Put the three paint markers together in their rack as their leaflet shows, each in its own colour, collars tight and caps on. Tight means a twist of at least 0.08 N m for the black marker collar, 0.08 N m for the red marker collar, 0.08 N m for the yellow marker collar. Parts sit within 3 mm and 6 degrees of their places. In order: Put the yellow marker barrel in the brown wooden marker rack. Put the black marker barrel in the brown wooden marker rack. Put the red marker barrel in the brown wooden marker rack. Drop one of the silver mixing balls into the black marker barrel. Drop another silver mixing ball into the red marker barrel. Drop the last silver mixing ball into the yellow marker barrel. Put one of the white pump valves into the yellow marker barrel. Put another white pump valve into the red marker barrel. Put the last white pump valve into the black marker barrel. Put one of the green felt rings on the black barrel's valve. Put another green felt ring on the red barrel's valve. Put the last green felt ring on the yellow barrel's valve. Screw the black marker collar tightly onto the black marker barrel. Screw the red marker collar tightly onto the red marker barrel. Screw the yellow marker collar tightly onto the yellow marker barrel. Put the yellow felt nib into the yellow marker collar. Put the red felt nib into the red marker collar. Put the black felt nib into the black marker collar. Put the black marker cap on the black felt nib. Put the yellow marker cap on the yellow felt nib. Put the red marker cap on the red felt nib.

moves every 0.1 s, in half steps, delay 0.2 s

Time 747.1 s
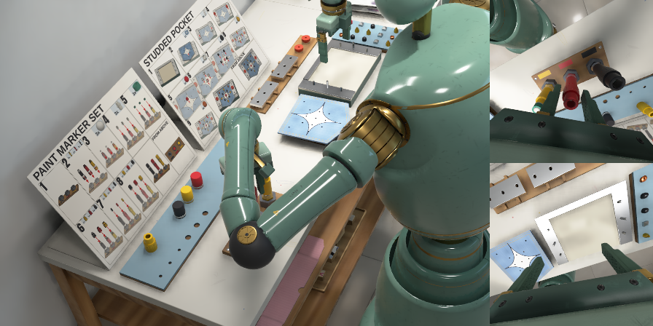C544 R524813678500600500558500582110e592758702 L464819551500600501418501443039e469778481

L502498501500394500500
L503500499500394500500
L501500498500394500500
L500498500500396500500
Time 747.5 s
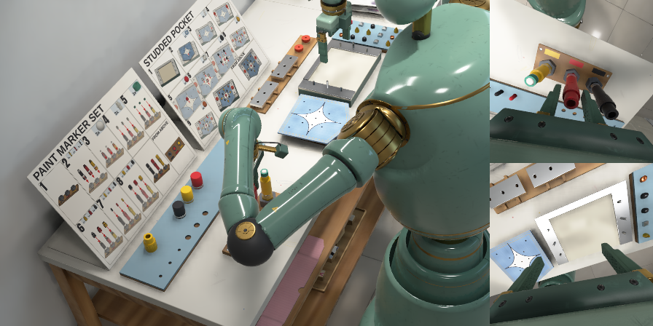C544 R524813678500600500558500582110e592758703 L464819552500600501487501401039e468774480

L500498500500394500500
L500500500500392500500
L501500498500396500500
L501498498500394500500
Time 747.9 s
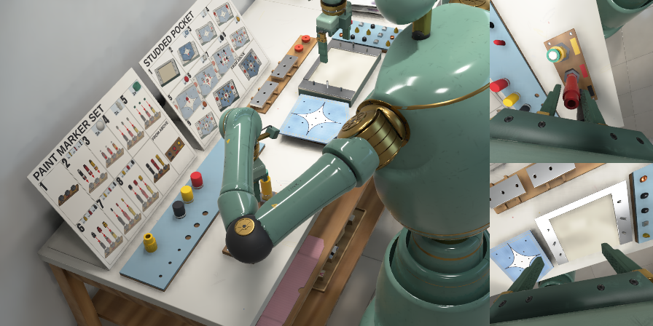C544 R524813678500600500558500582110e592758703 L464819552499600500563501422039e468772480

L500498500500394500500
L500498500500394500500
L500498500500394500500
L502500501500394500500
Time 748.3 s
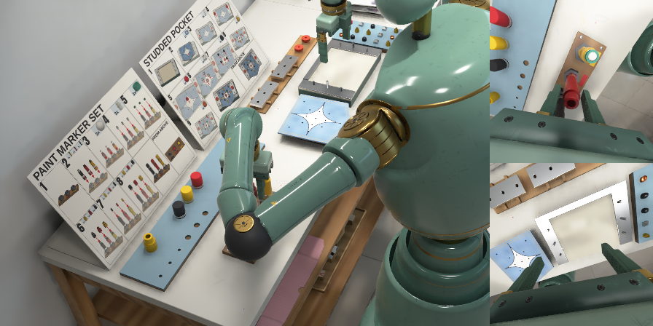C544 R524813678500600500558500582110e592758703 L464819552499600500600501492039e468770479

L502500501501394498500
L500498500501392498500
L501498498500394500500
L501500498500394500500
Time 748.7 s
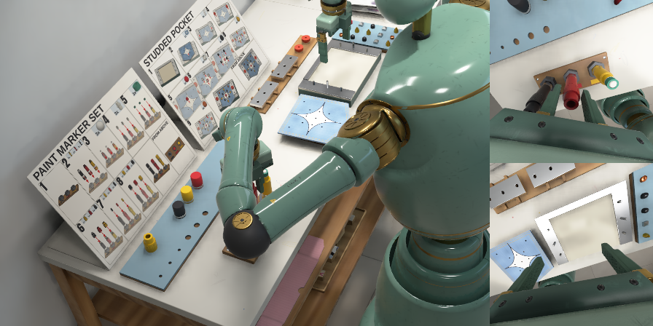C544 R524813678500600500558500582110e592758703 L464819552500600499574500568039e467768480

L503500499500394500500
L503498499500394500500
L500498500500398500500
L500498500500416500500
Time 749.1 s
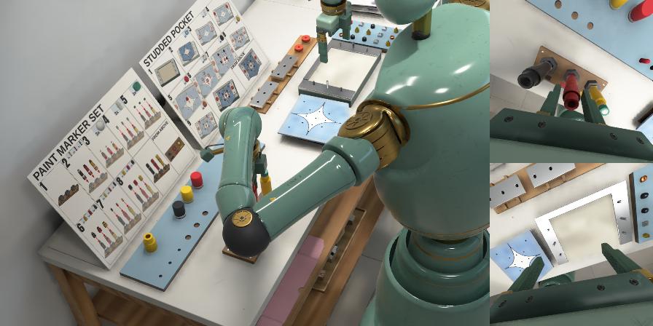C544 R524813678500600500558500582110e592758703 L464819552501600499501501600039e467767480

L501498498500440500500
L501498498500468500500
hold
hold
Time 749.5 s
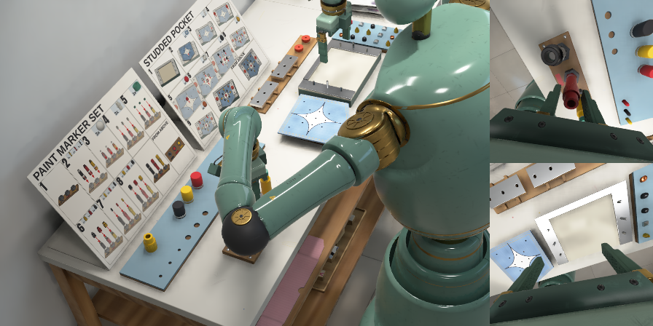C544 R524813678500600500558500582110e592758703 L464818551501600500447501585039e467766480

L500500500500500500495
hold
L503500499500502500495
hold
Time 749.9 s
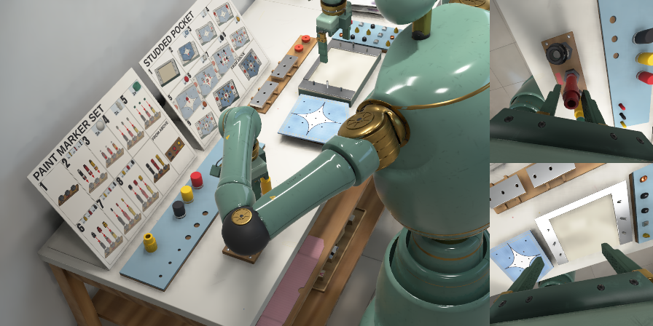C544 R524813678500600500558500582110e592758703 L464819552501600500446501584034e467767480

L500498500500500500495
hold
L500500500500500500495
hold
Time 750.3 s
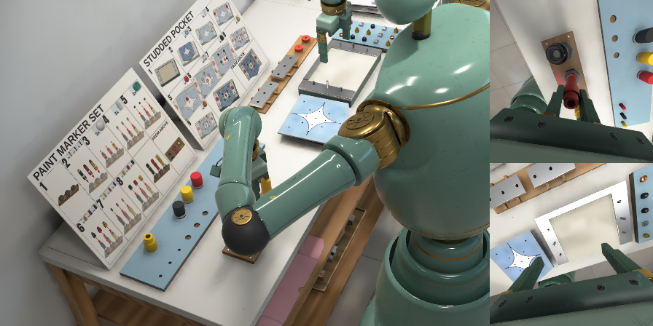C544 R524813678500600500558500582110e592758702 L464819552501600500446501584028e467767480

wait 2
L501498498502520501500
L501500498502546501500
L500500500500572500500
L500500500499590502500
